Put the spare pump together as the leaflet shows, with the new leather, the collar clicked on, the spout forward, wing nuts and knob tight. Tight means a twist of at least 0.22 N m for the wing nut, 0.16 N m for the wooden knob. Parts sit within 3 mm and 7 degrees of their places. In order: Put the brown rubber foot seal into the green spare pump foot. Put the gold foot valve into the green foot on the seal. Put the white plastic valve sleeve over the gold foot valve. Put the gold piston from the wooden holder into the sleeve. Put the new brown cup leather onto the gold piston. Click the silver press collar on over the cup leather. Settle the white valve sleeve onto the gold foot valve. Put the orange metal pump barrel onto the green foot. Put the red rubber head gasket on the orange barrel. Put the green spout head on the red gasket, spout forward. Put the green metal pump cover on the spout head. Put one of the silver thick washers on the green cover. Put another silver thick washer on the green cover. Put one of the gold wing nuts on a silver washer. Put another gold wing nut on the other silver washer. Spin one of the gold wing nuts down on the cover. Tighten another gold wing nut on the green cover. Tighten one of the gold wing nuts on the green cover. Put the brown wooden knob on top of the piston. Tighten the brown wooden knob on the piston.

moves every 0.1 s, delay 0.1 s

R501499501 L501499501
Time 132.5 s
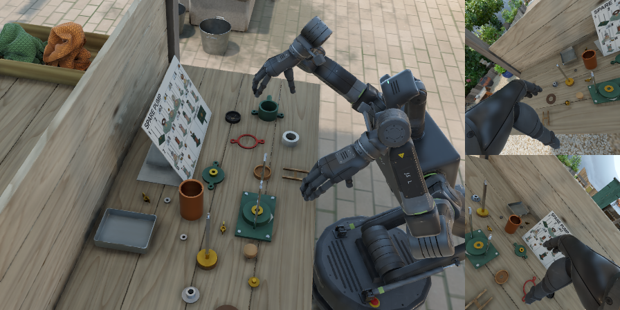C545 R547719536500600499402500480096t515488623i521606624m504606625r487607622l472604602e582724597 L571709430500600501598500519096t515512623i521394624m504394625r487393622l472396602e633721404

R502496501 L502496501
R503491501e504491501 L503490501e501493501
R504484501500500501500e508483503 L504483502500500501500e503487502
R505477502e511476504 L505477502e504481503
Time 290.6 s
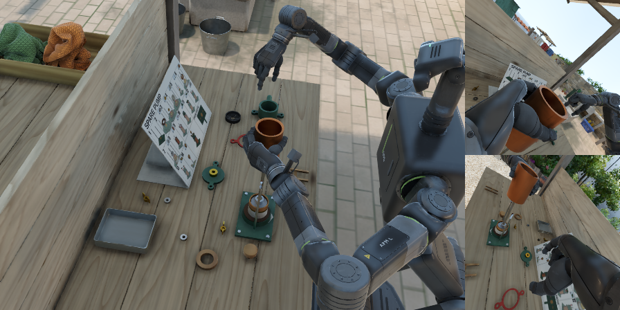C545 R543726558495600492436491424044t515507625i515587625m506543574r490540566l478539559e619724598 L539718484528511595595507471071t514500625i519413625m503414626r487414622l471415609e567700358

L501535498i501521498l500504501e498531502
L500534498e500531501
L501535498e501531502
L502534499e502531503
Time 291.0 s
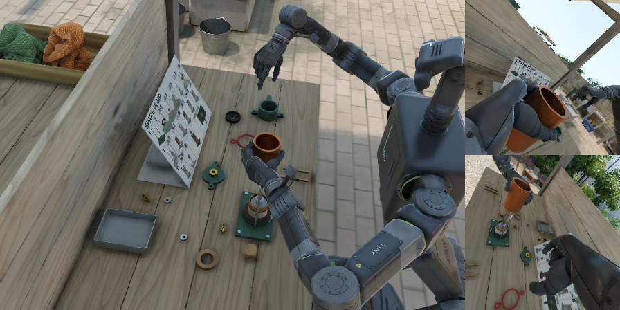C545 R543726558495600492436491424044t515507625i515587625m506543574r490540566l478539559e619723598 L539733484528511595595507471071t514500625i519413625m503414626r487414622l471415609e566712358

L501533500e502529504
L501533500e503527505
L501532499499500500500e503524505
L501528499e502519505
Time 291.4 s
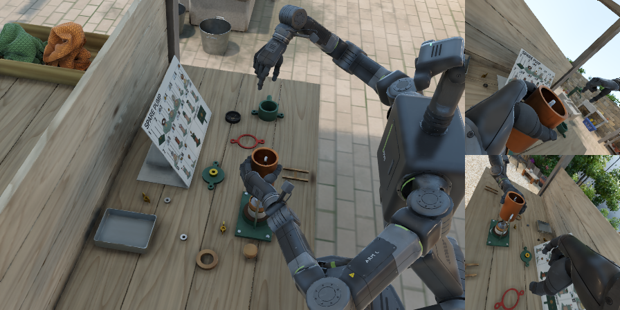C545 R543726558495600492436491424044t515507625i515587625m506543574r490540566l478539559e619723598 L539749485528511595595507471071t514500625i519413625m503414626r487414622l471415609e568725359

L501522499e501514505
L501516498e501509504
L502511498e500505503
L502507498e500503502
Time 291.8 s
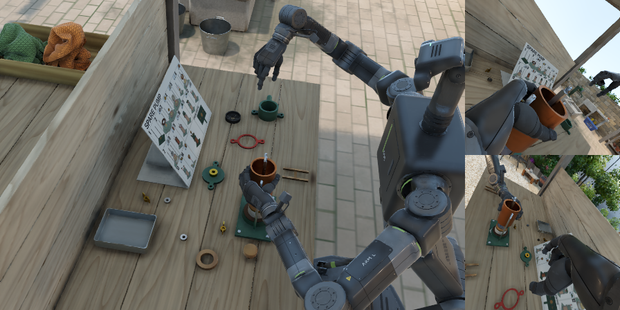C545 R543726558495600492436491424044t515507625i515587625m506543574r490540566l478539559e619724598 L540760485528511595595507471071t514500625i519413625m503414626r487414622l471415609e569733361

L501501498e500501502
Le500499501
hold
L501496499
hold
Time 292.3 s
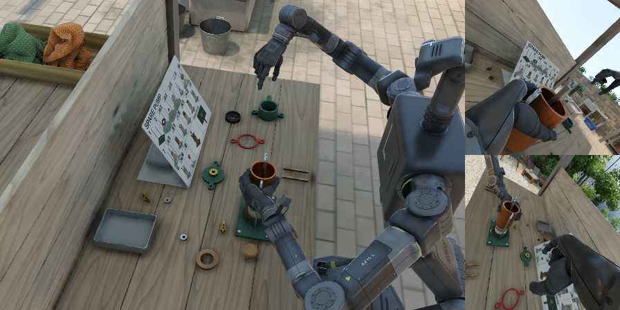C545 R543726558495600492436491424044t515507625i515587625m506543574r490540566l478539559e619723598 L540761485528511595595507471071t514500625i519413625m503414626r487414622l471415609e569733361

hold
L501498498500500501500
L501501498499500502500
L501503498
L501502498t504468500l502503500
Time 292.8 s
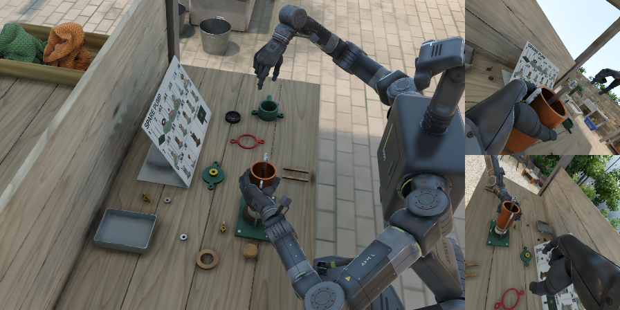C545 R543726558495600492436491424044t515507625i515587625m506543574r490540566l478539559e619723598 L540761485528512595595508471071t514500625i519413625m503414626r487414622l471415609e569734362

L500502498
L500502498
L500502499
L500502499l501504501
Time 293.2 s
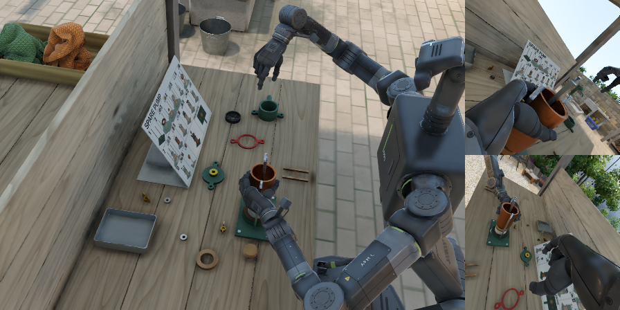C545 R543726558495600492436491424044t515507625i515587625m506543574r490540566l478539559e619723598 L540764484528512595595508471071t513500625i519413625m503414626r487414622l472415609e569734362

L501502499
L501503498
L501506499
L500510499
